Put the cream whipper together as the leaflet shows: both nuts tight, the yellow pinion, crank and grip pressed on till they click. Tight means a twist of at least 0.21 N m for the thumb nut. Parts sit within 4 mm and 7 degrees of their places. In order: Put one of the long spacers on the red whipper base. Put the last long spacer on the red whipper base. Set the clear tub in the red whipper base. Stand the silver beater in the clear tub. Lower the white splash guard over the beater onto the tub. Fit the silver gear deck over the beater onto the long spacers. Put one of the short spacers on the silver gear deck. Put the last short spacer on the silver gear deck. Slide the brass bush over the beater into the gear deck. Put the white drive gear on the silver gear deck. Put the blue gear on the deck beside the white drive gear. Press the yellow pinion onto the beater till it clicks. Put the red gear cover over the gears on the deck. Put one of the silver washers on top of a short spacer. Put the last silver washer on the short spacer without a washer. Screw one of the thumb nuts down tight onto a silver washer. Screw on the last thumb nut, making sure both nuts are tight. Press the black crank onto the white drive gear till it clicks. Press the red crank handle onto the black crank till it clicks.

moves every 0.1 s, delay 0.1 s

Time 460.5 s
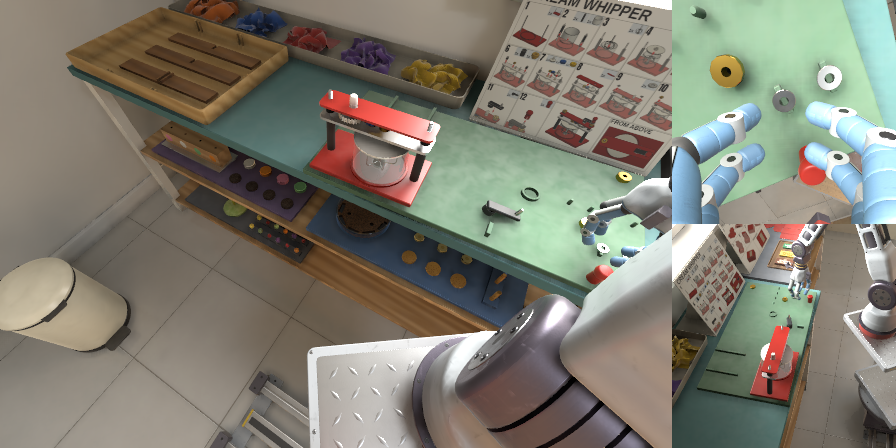C556 R625618320500600500557500418034t518475647i518525647m482525647r482475647e586475288 E495556

R501510500
R501513500
R500514500
R500512500
R500507500
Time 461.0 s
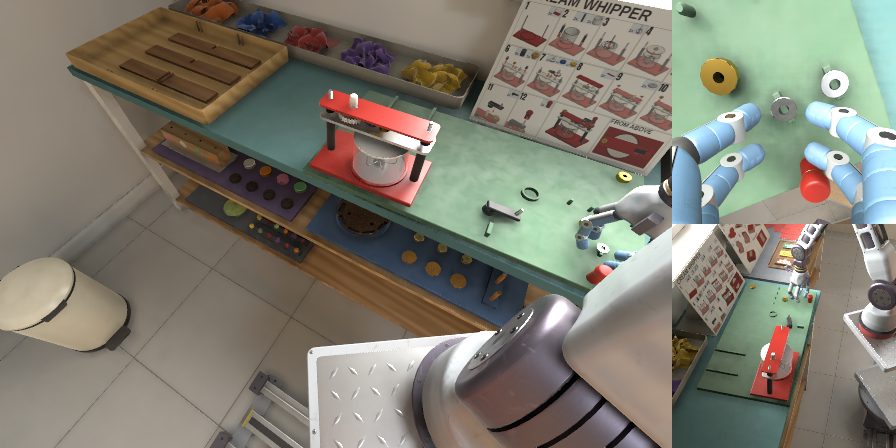C556 R625623320500600500557500418034t518475647i518525647m482525647r482475647e590477291 E495556

R500503500
hold
hold
Rt500504500i500496500m500497500r500504500
Rt500506500i500494500m500495500r500505500
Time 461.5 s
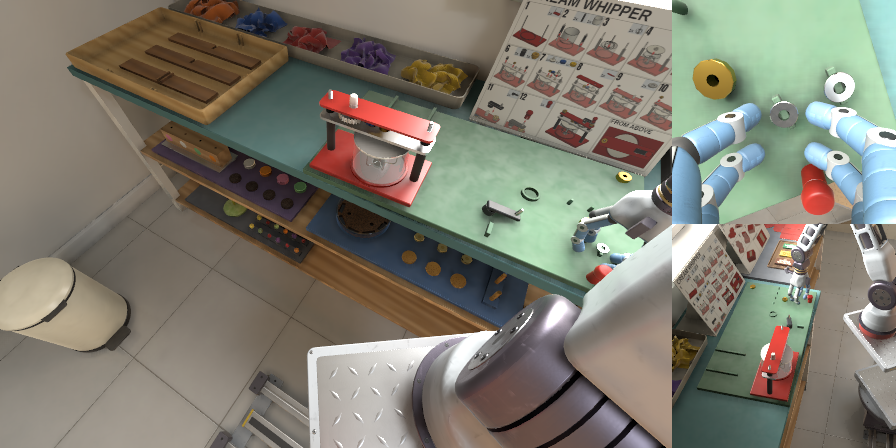C556 R625625320500600500557500418034t518475647i518525647m482525647r482475647e591478292 E495556

Rt500506500m500495500r500505500
Rt500506500i500494500m500495500r500505500
Rt500506500i500494500m500495500r500505500
Rt500506500i500494500m500495500r500505500
Rt500501500i500499500m500495500r500505500
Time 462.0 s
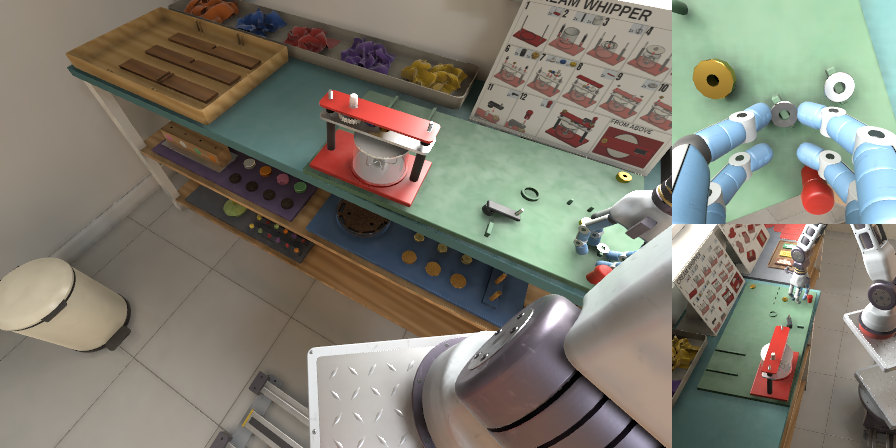C556 R625625320500600500557500418018t519484647i518518647m482517647r482483647e591478292 E495556

Rt500500499m500495500r500505500
Ri500499499m500495500r500506500
Rm500495500r500506500
Rm500495500r500506500
Rm500495500r500506500
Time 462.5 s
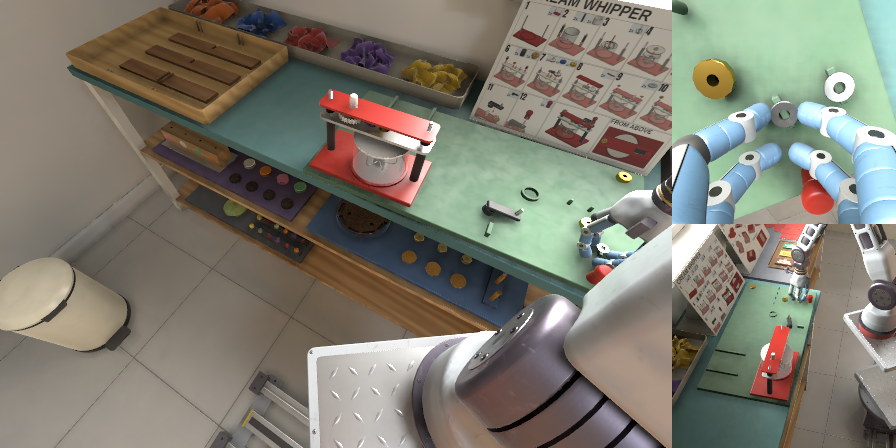C556 R625625320500600500557500418019t519483647i518518647m482510647r482491647e591478292 E495556

Rm500495500
Rt500503499i500495498m500497498r500504498
Rt500507498i500490497m500492496r500508496
Rt500508497i500488496m500491495r500510495
Rt500508497m500491496
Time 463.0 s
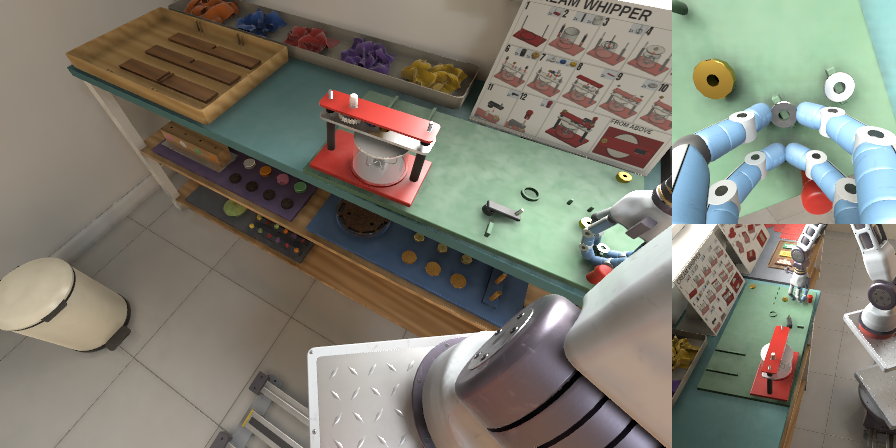C556 R625625320500600500557500418016t519484647i518517647m482507646r482495647e591478292 E495556

Rm500491496
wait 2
R500496500
R500492500
R500491500
R500493500
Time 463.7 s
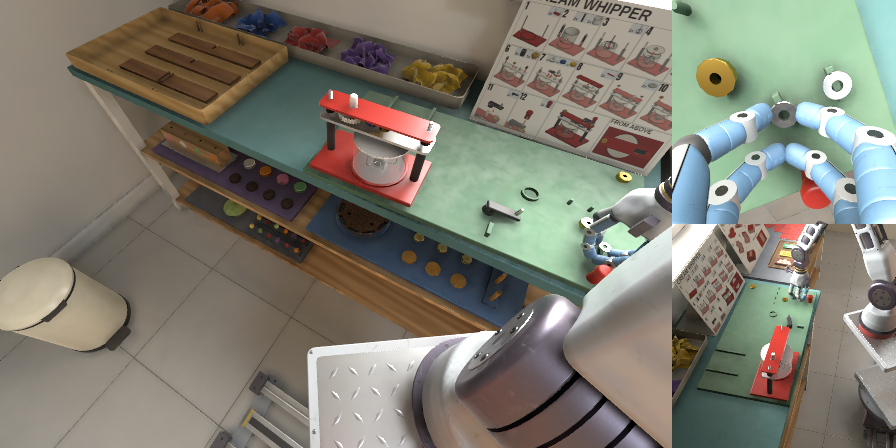C556 R625623320500600501557500418016t519485646i518516647m482507646r482495646e590477291 E495556

R500496500
hold
hold
R498492501499498500500
R493483504499496500500
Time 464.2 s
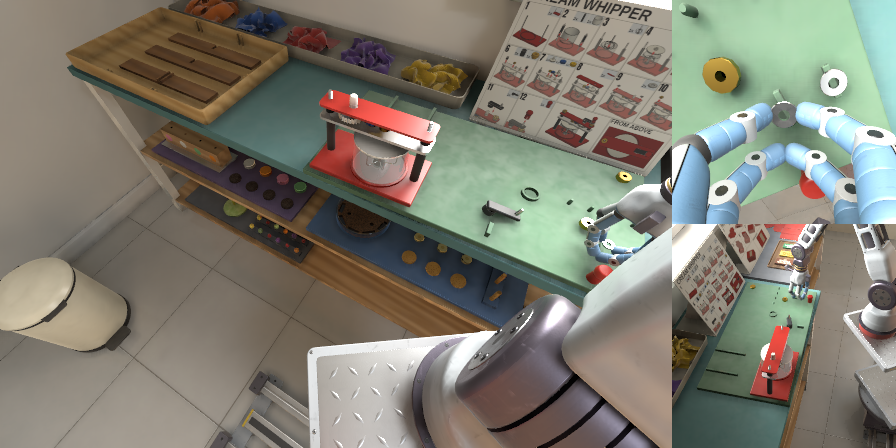C556 R625621320500600500557500418016t519485646i518516647m482507646r482495646e588476290 E495556

R484477509500490500500
R476475513500484500500
R470477516500482500500
R469481517500481501500
R469483517500481501500
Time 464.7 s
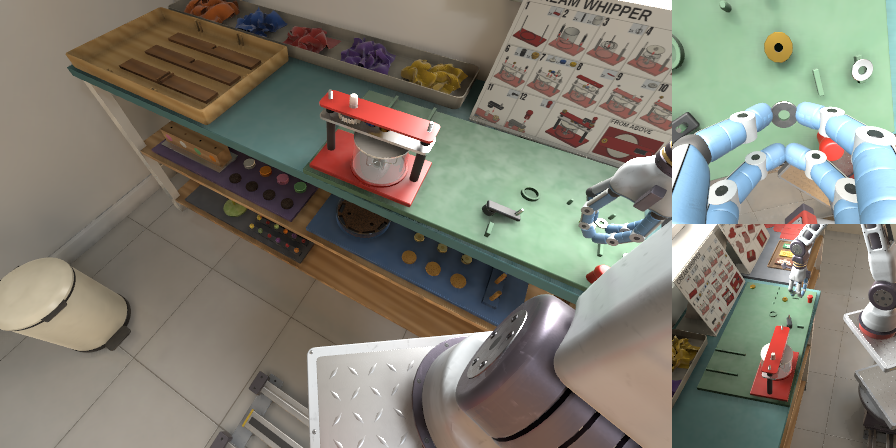C556 R615610326501600500573499432016t519485646i518516647m482507646r482495646e576471286 E495556

R469484517500481501500
R469484517500481500500
R470484517500481500500
R470485516500480501500
R470485517501480501500
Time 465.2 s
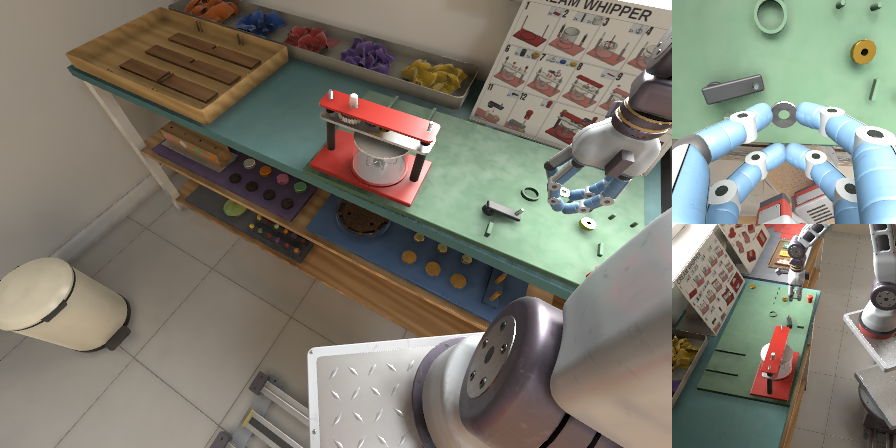C556 R598601335501600499593499462016t519485646i518516647m482507646r482495646e564467282 E495556

R470484517501481501500
R469484517500481501500
R469485517500481501500
R470485517500481500500
R470484517500481500500
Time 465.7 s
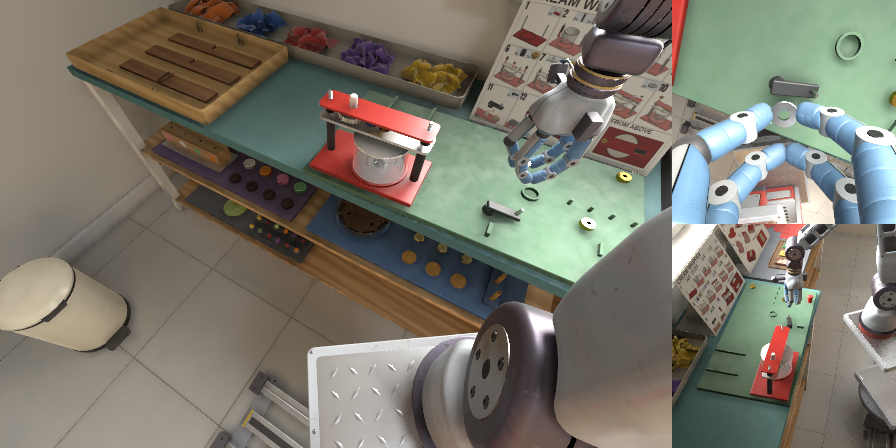C556 R581592344500600500600500499016t519485646i518516647m482507646r482495646e556465279 E495556

R470484516500481501500
R470484516500481501500
R469485517500481501500
R469485518500481501500
R470485518500481501500
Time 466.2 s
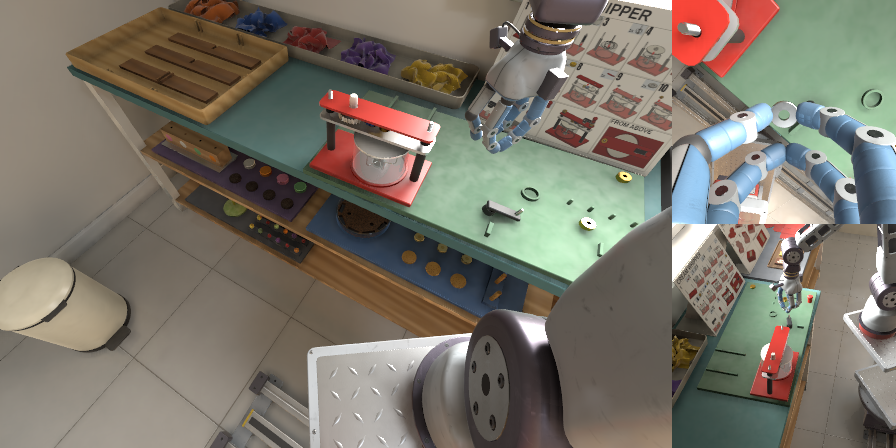C556 R564583353500600500594500534016t519485646i518516647m482507646r482495646e551465278 E495556

R470487517500481500500
R471491515500482500500
R477501512500486501500
R484511508500490501500
R492515504
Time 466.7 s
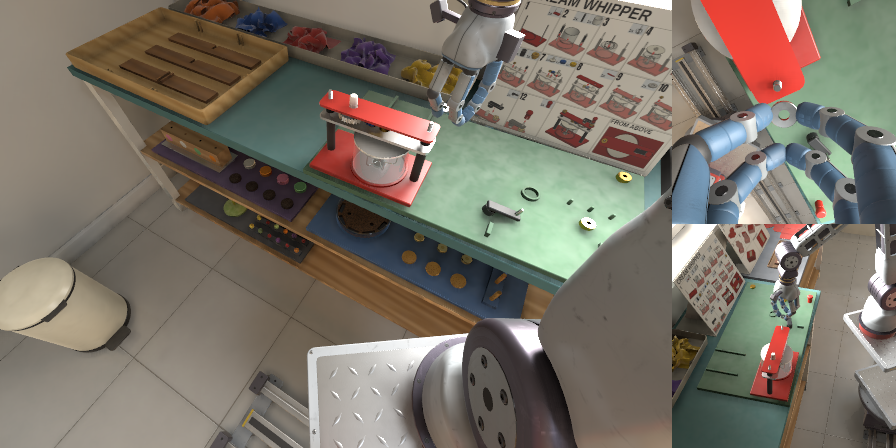C556 R549578361500600500578500563016t519485646i518516647m482507646r482495646e548465282 E495556

R498513501
R500508500
hold
hold
hold
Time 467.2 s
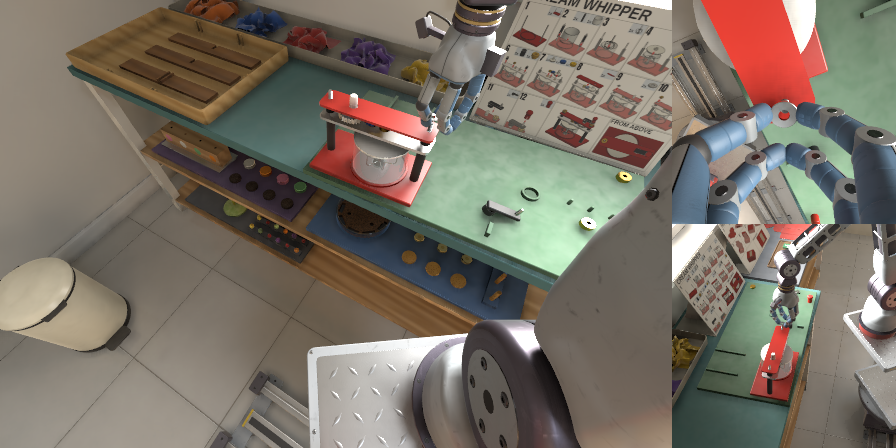C556 R547584363500600500575500566016t519485646i518516647m482507646r482495646e547466285 E495556

R501504500
R501508500
R501509500
R500506500
R500503500
R500501500
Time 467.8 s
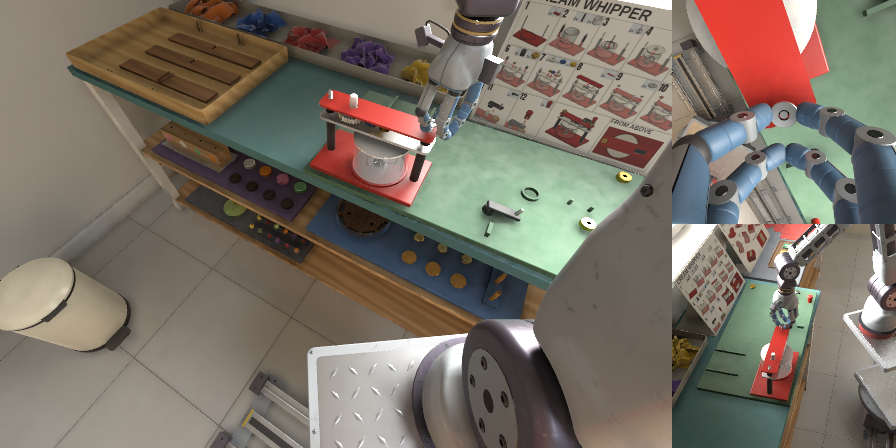C556 R547587363500600500575500566016t519485646i518516647m482507646r482495646e547467287 E495556

hold
hold
R500502500
R500504500
R500504500
R499502500
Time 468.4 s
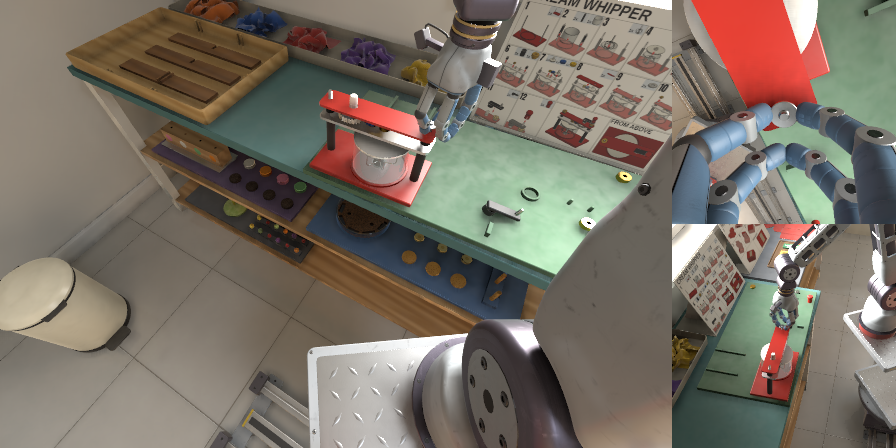C556 R547588363500600500575500566016t519485646i518516647m482507646r482495646e547467288 E495556

R499501500
R500501500
hold
hold
R500500500500499500500t500504499i500495499m500495498r500505498
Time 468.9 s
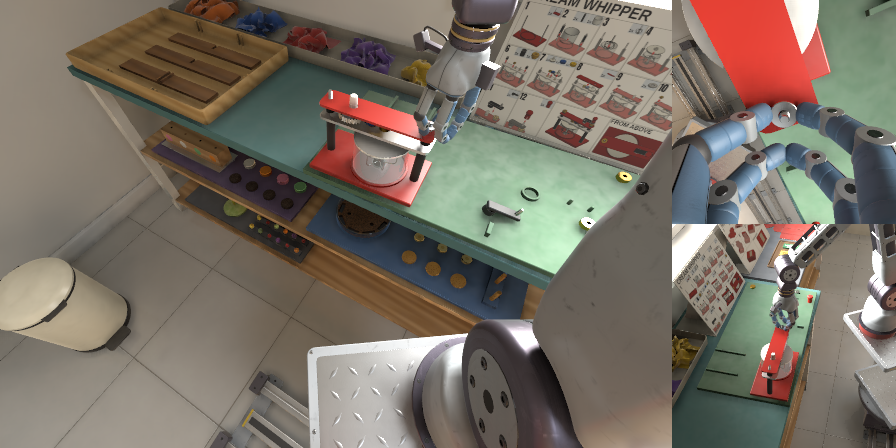C556 R547589363500600500575500566016t519485646i518516647m482507646r482495646e547467288 E495556

Rt500501500i500500501m500499500r500501500
Rt500499500i500501500m500501500r500499500
hold
R500497500t500498500i500501500m500501500r500499500
R500492500i500502500m500502500r500498500
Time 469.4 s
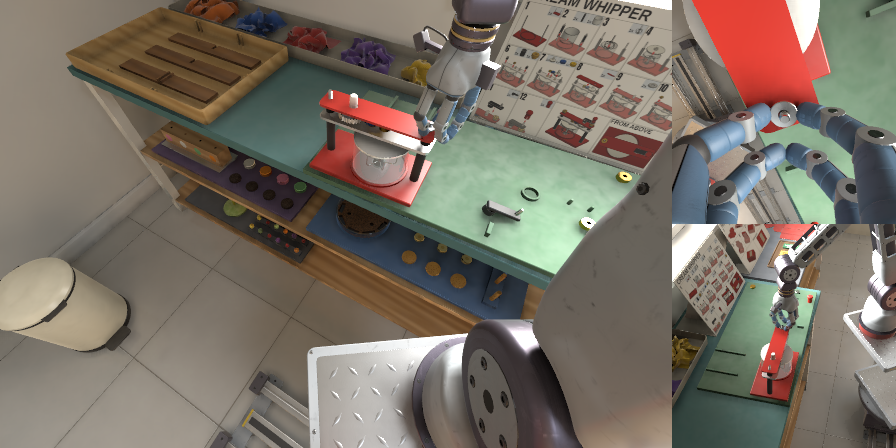C556 R547589363500600500574500567018t519483647i518517647m482508646r482494647e547467288 E495556

R500488500t500495500i500505500m500507500r500493500
R500488500t500492500i500508500m500514500r500486500
R500492500t500491500i500509500m500515500r500483500
Rt500495500i500506500
Rt500499500i500502500
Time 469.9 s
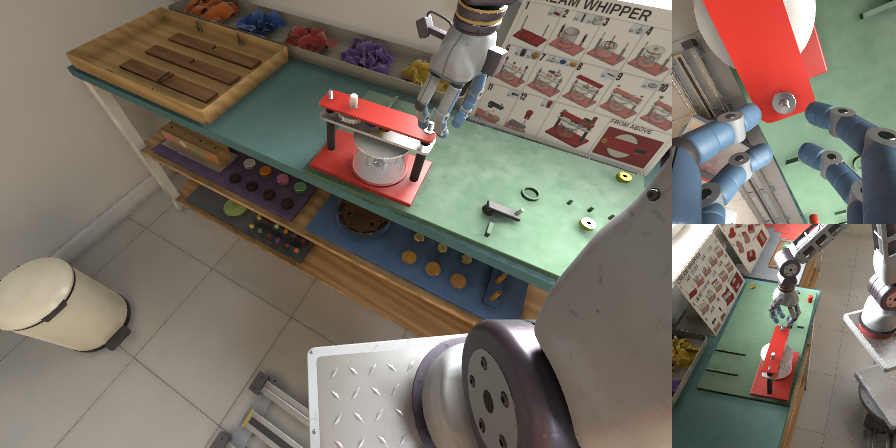C556 R547584363500600500574500567035t518474647i518526647m482521646r482480647e547466285 E495556

Rt500501500i500499500
R501499500
R504494498500499500500t500501500
R509490496500496500500
R521493490500490500500
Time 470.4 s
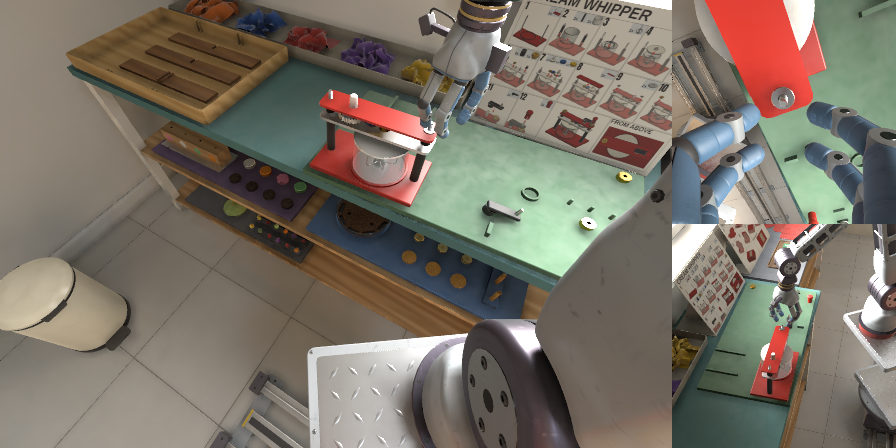C556 R548582362500600500573500568035t518475647i518526647m482525646r482475647e547466284 E495556

R533499485500485500500
R539506482500482500500
R540512482500481500500
R541514481500481499500
R541514481500481499500
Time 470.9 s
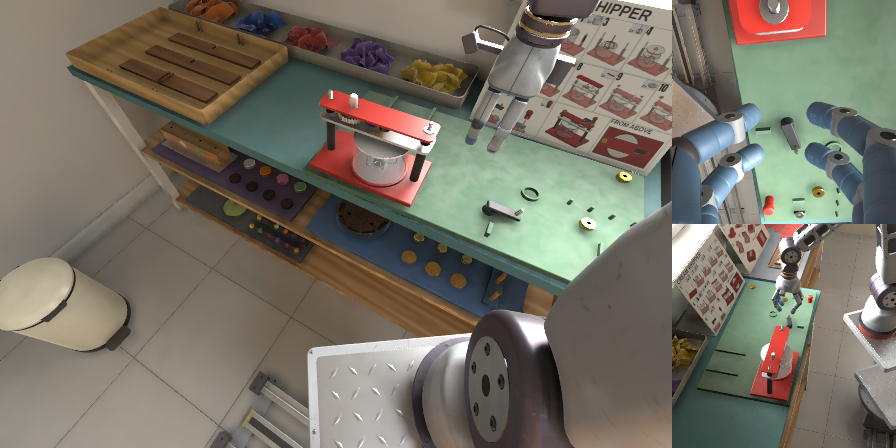C556 R567584353499600500550500587035t518475647i518526647m482525646r482475647e551465279 E495556

R541514481500481499500
R541514481500481499500
R541513482500480499500
R541514482499480499500
R541514482499481499500
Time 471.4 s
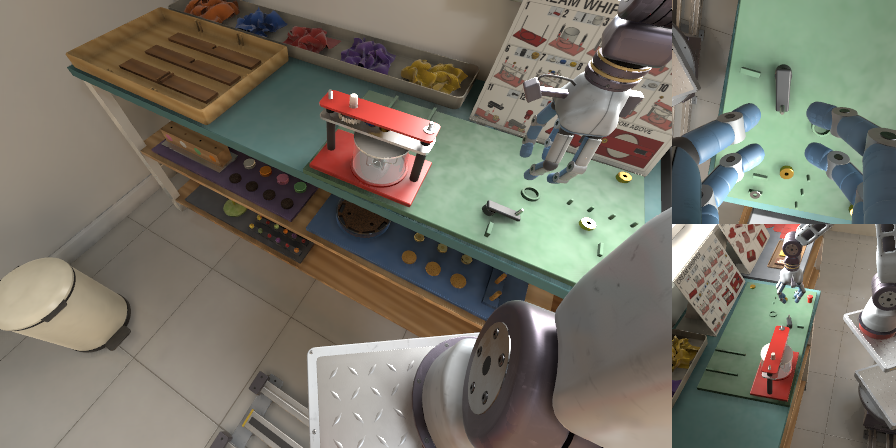C556 R590592343499600500515500599035t518475647i518526647m482525646r482475647e558465280 E495556

R541513482500481500500
R542513482500481500500
R542514482500481499500
R541514481500481499500
R541513481500481499500
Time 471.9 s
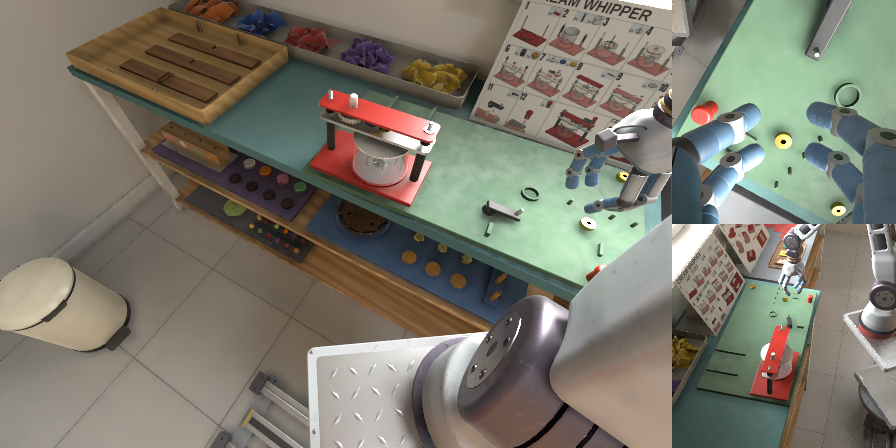C556 R612599333499600500480499598035t518475647i518526647m482525646r482475647e569468283 E495556

R541513481500481499500
R541514481499480499500
R541516481499481499500
R539519483500482499500
R529523487500486499500
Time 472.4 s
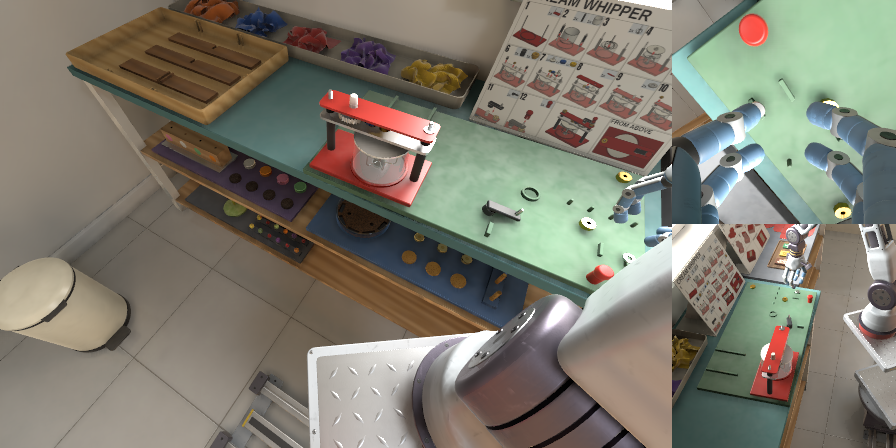C556 R635607323499600500446500584035t518475647i518526647m482525646r482475647e584473285 E495556

R519525492500491499500
R509520497
R503514499
R500507500
hold
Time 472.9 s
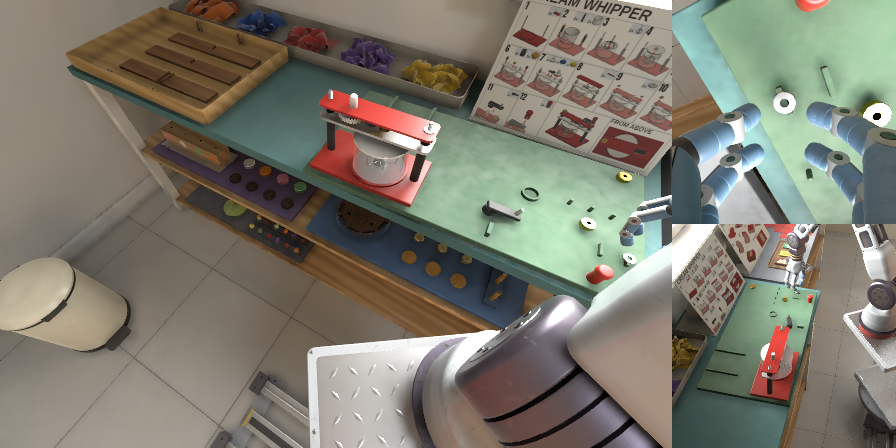C556 R642618320500600500437500578035t518475647i518526647m482525646r482475647e595479288 E495556

hold
hold
R500505501
R499510501
R499513501
R500514500500499500500
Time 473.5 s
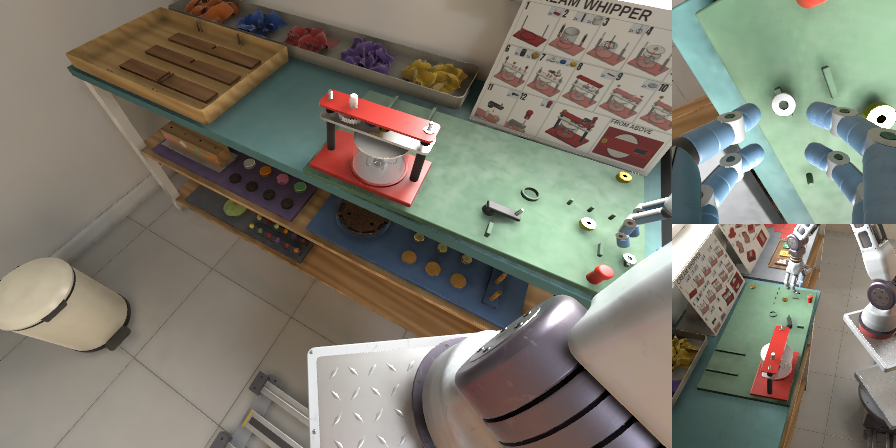C556 R642620320500600500437500578035t518475647i518526647m482525646r482475647e596480289 E495556

R500512500
R500507500
R500503500
hold
hold
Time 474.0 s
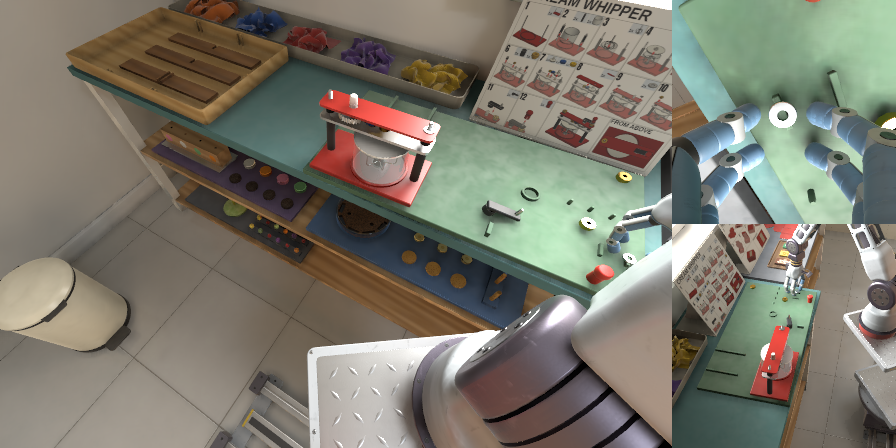C556 R642625320500600500437500577035t518475647i518525647m482525646r482475647e599483291 E495556

Rt500504500i500496500m500497500r500504500
Rt500506500i500495500m500496500r500505500
Rm500496500r500505500
Rt500506500i500494500m500496501r500505500
Rt500505500i500494500m500496501r500505500
Rt500505500i500494499m500495500r500505500
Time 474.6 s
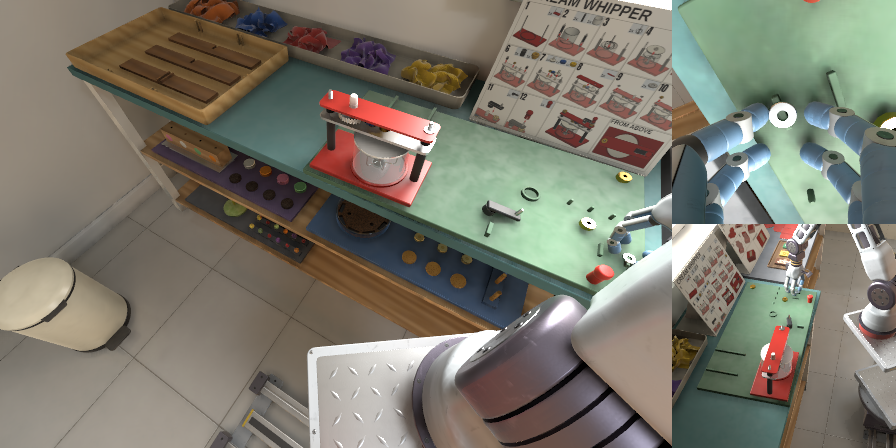C556 R642625320500600500437500577025t519482647i518524647m482520647r482481647e599483291 E495556

Rt500506500i500493499m500494500r500505500
Rt500505500i500493499m500494500r500505500
Rt500501500i500499500m500494500r500505500
Rm500494499r500505500
Rm500494499r500505500
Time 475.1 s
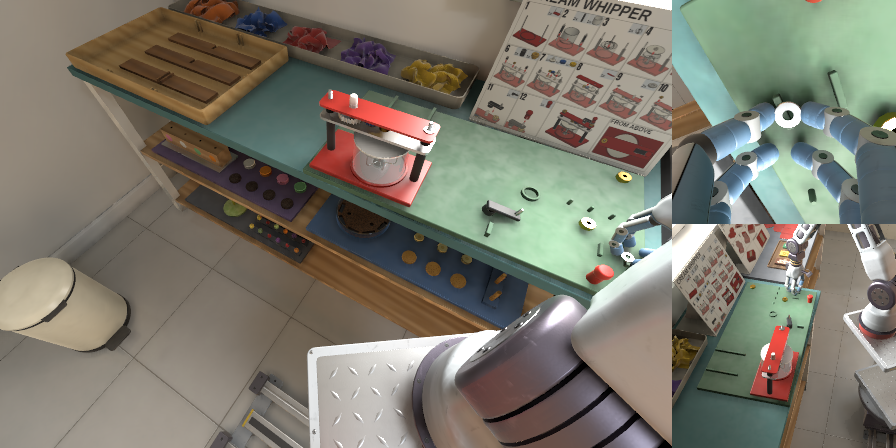C556 R642625320500600500437500577018t519487647i518520647m482512647r482488647e599483291 E495556

Rm500494500r500505500
Rr500505500
Rt500502499i500497499m500499499r500502499
Rt500506498i500492498m500495497r500506497
Rt500509497i500488496m500491495r500510495
hold
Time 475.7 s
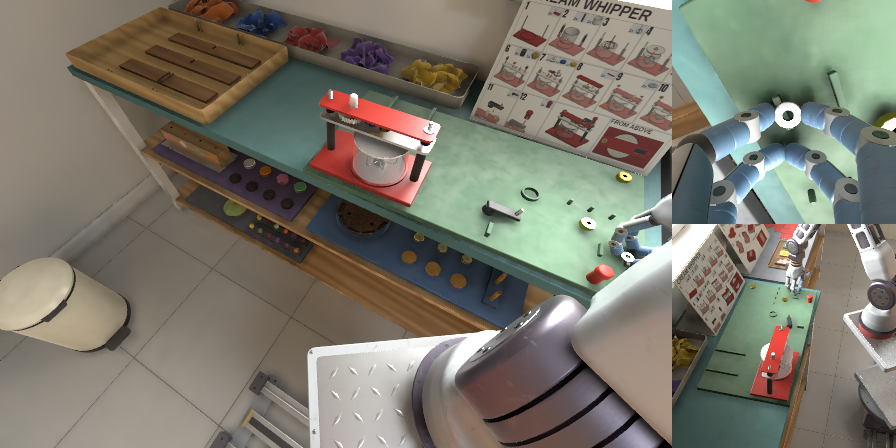C556 R642625320500600500437500577017t519487647i518520647m482507646r482494646e599483291 E495556

hold
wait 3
R500496500
R500492500
R500491500
R500493500
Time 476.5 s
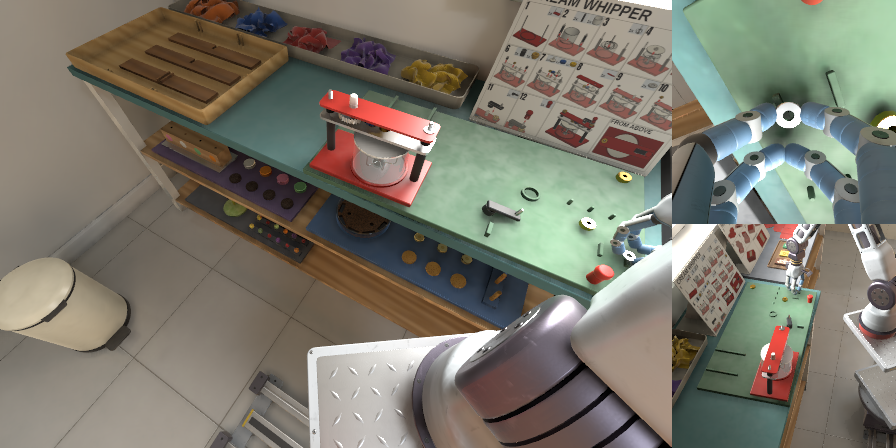C556 R642623320500600500437500577016t519488647i518520647m482506646r482494646e598482291 E495556

R500496500
hold
hold
R497492501
R493484504500499500500
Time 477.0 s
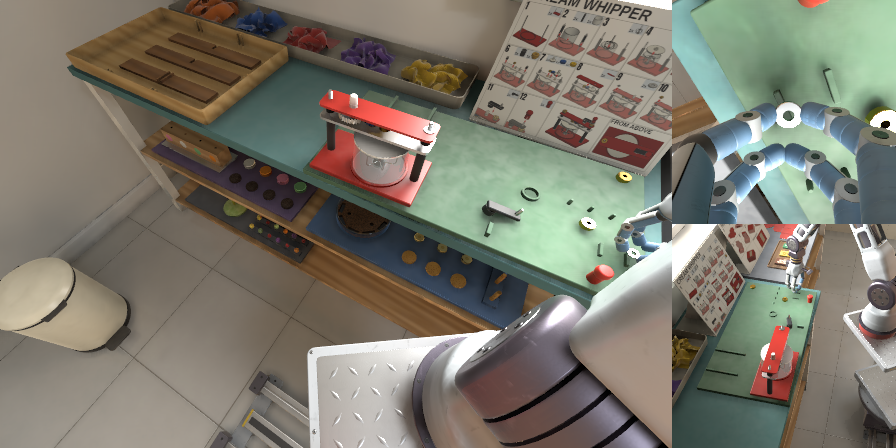C556 R642621320500600500437500577016t519488647i518520647m482506646r482494646e597481290 E495556

R482476510500497500500
R470473516500495500500
R460473521500493500500
R457477523500492501500
R456479524500492501500
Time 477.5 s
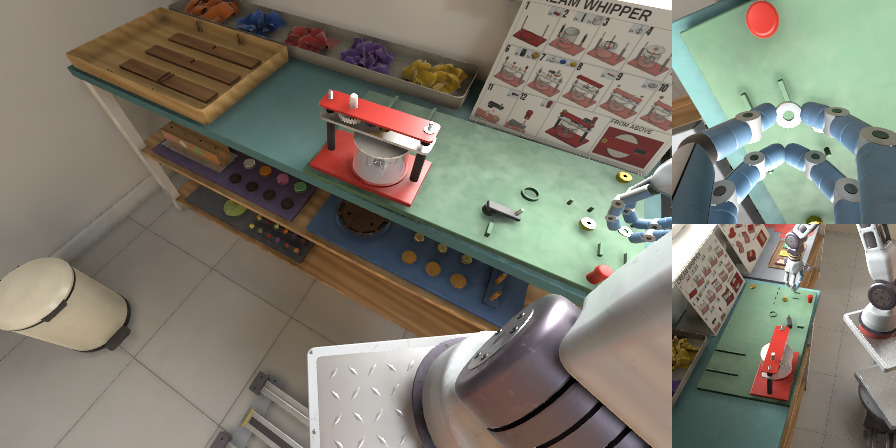C556 R629609327501600500431500573016t519488647i518520647m482506646r482494646e583474287 E495556

R457479524500492500500
R456479524500492500500
R456478524500492501500
R456479524500492501500
R456480524500492501500
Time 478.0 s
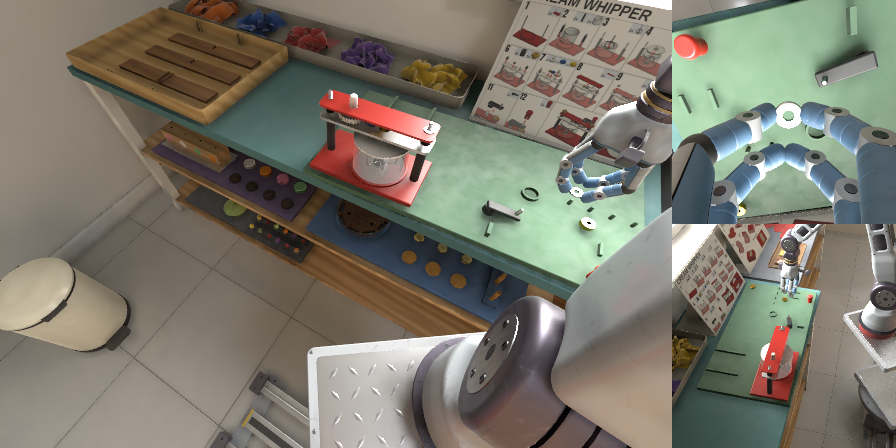C556 R605597340501600500421501561016t519488647i518520647m482506646r482494646e567468284 E495556

R456479524500492501500
R456478524500492501500
R456479523500492501500
R456480523500492501500
R455479523501492501500
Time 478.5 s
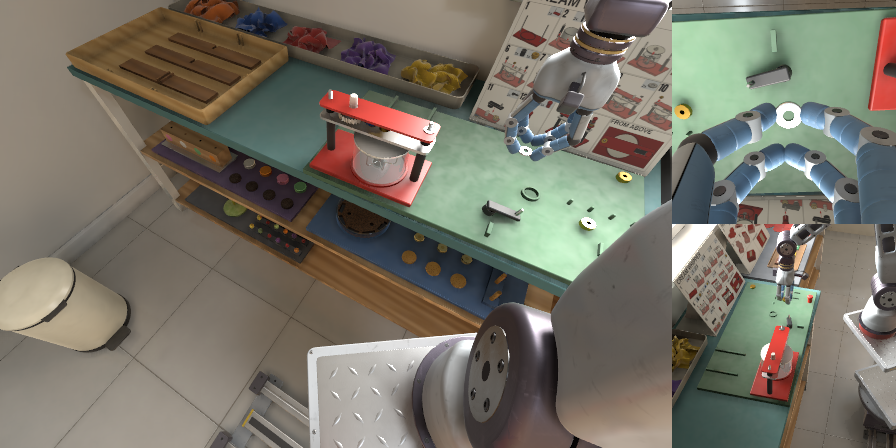C556 R581586352501600499413501549016t519488647i518520647m482506646r482494646e556466282 E495556

R455478524501492501500
R456478524500492501500
R457479524500493501500
R457480523500492501500
R456481523500492501500
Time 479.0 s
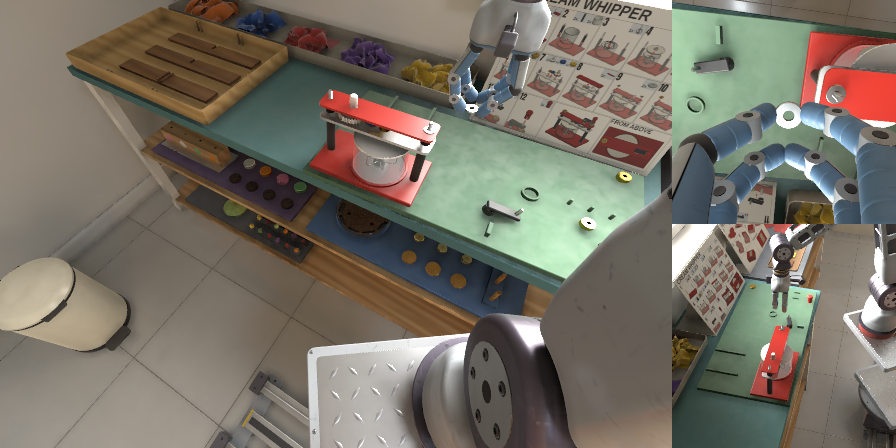C556 R557574365501600500406501535016t519488647i518520647m482506646r482494646e549466283 E495556

R455482524500492501500
R455483524500492500500
R454485524500492500500
R454487524500492501500
R453491525501491501500
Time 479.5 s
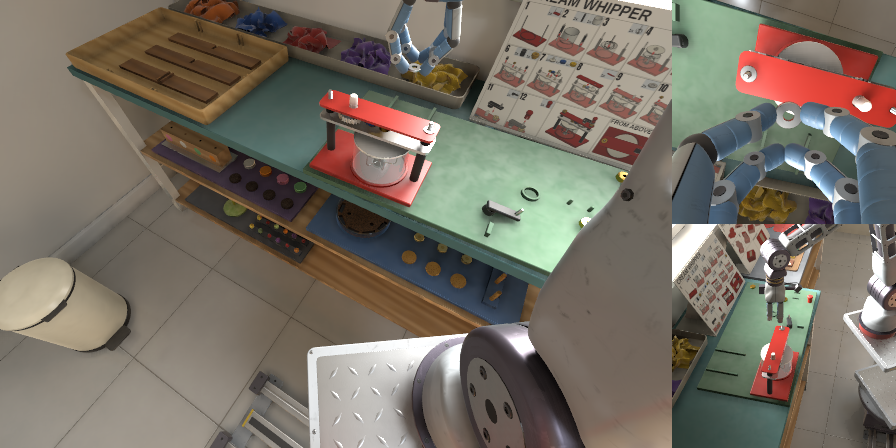C556 R532564378501600499402501521016t519488647i518520647m482506646r482494646e543468290 E495556

R453496525501491501500
R454505524500492501500
R457515524500492501500
R464528520500493500500
R473537514500495500500
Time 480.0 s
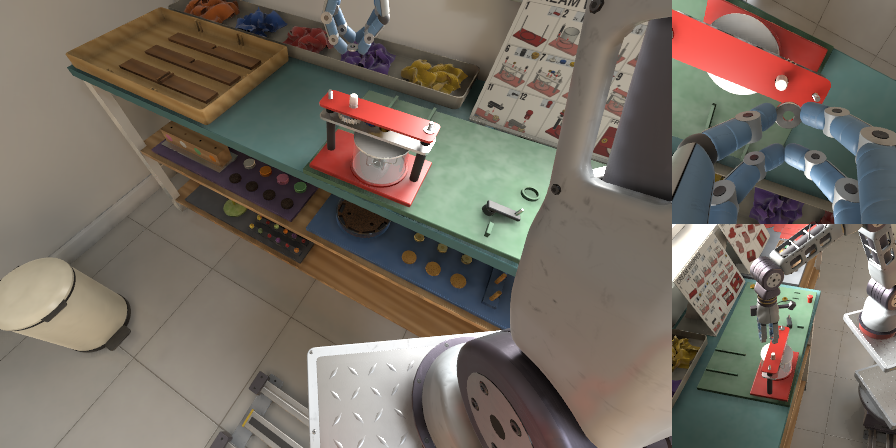C556 R507565391500600500400500505016t519488647i518520647m482506646r482494646e533475304 E495556

R485538508
R494532504501499501500
R498523501
R500515500
R501507500
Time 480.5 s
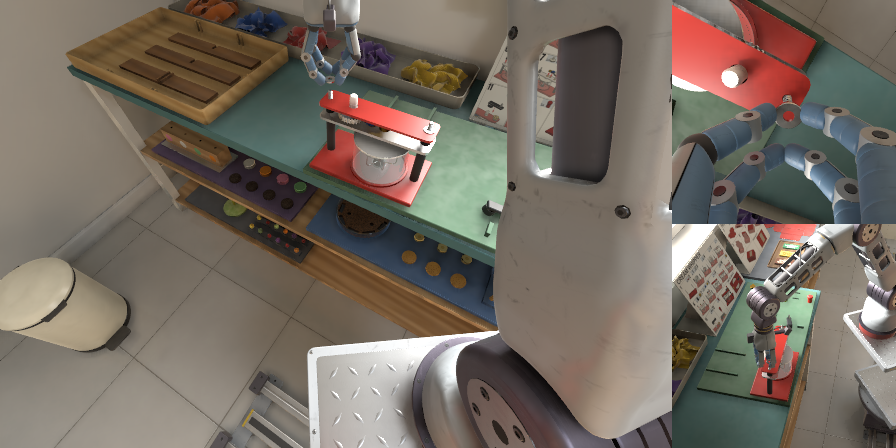C556 R499582395500600500400500500016t519488647i518520647m482506646r482494646e527481314 E495556

R500502500
hold
hold
R500504500
R500508499
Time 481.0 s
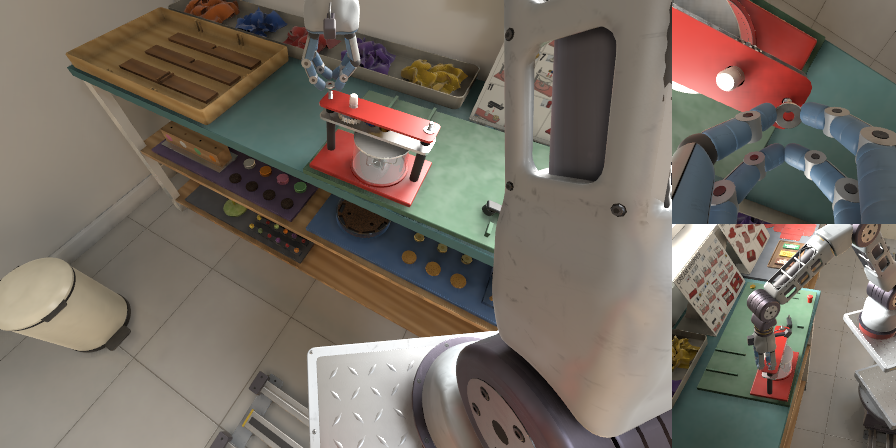C556 R499584395500600500400500500016t519488647i518520647m482506646r482494646e527482314 E495556

R499509499
R499506500
R500504500
R500501500
hold
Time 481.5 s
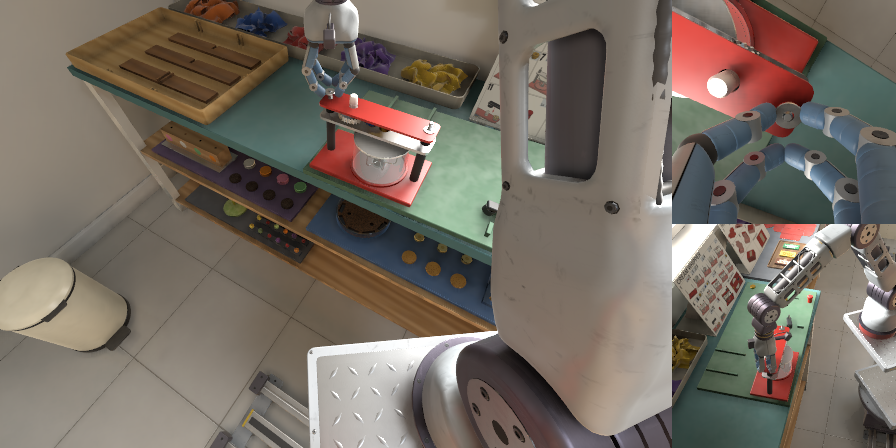C556 R499588395500600500400500500016t519488647i518520647m482506646r482494646e527483315 E495556

hold
R500502500
R500504500
R500504500
R500503500
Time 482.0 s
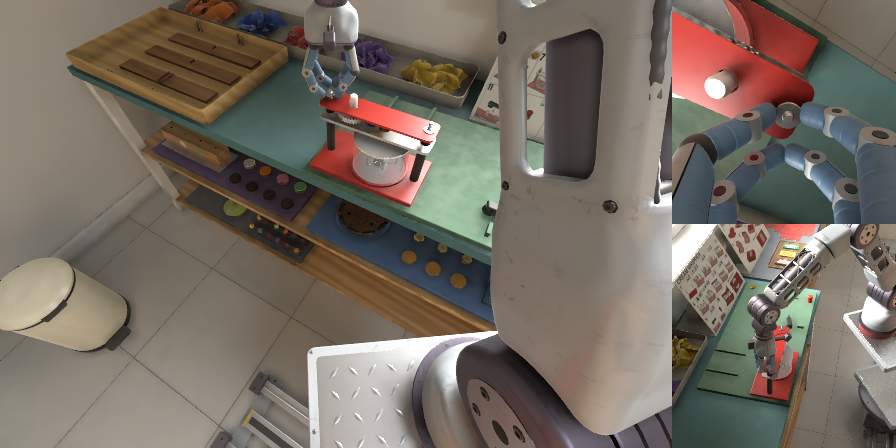C556 R499589395500600500400500500016t519488647i518520647m482506646r482494646e527483315 E495556

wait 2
Rt500504498i500494498m500496498r500504498
Rt500501500i500499500m500499500r500501500
Rt500499500i500501500m500501500r500499500
R500501500t500499500
R500497500t500498500i500502500m500502500r500498500
